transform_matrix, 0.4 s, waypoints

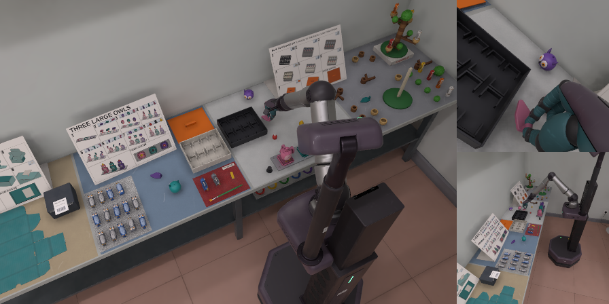R 677 -107 64, 0 0 -100, 100 6 0, 0, tips 15 39 124, 18 54 125, 7 44 63, -10 41 57, -22 41 51. Base. Camera -402 560 1526, 54 -21 -81, -43 -90 -5
matrix: -0.058 0.998 -0.001 0.677 0.998 0.058 0.001 -0.107 0.001 -0.001 -1.000 0.064; gripper: 0.000; thumb: 0.015 0.039 0.124; index: 0.018 0.054 0.125; middle: 0.007 0.044 0.063; ring: -0.010 0.041 0.057; little: -0.022 0.041 0.051
base: 0.000 0.000 0.000

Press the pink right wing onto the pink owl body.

matrix: -0.060 0.998 -0.001 0.677 0.998 0.060 -0.002 -0.107 -0.002 -0.001 -1.000 0.067; thumb: 0.018 0.053 0.119; index: 0.019 0.042 0.120; middle: 0.007 0.045 0.063; ring: -0.010 0.042 0.056; little: -0.022 0.042 0.050
base: 0.000 -0.001 0.000
